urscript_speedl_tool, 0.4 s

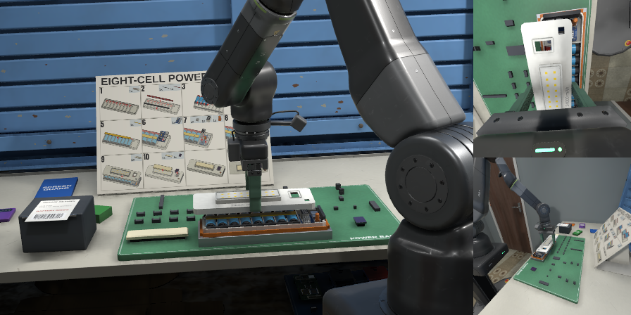R 16 395 1183, -1 100 8, 6 8 -99, 75. Camera 476, -1 26 97, 100 4 0

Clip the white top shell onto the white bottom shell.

speedl(in_tool([0.036, 0.060, 0.004, 0.01, 0.01, 0.00]), a=5)
rq_move(111)
